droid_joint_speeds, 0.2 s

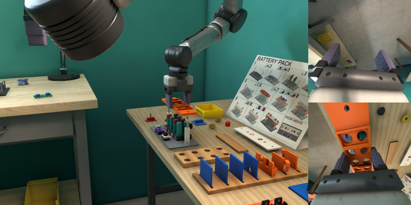R joints 0 52 -55 116 28 -72 -62, 228 -266 129, 0 0 -100, -86 -50 0, 56. L joints 38 35 -43 117 56 -115 57, 442 193 394, 0 0 -100, 0 100 0, 94. Torso joints 583. Base. Camera 56 836 439, 22 -94 -26, -97 -23 -1

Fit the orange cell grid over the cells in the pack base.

[0.01, -0.04, -0.01, -0.09, -0.01, 0.05, -0.03, 0.53, 0.00, 0.00, 0.00, 0.00, 0.00, 0.00, 0.00, 0.00, 0.000, 0.000, 0.000, 0.00]
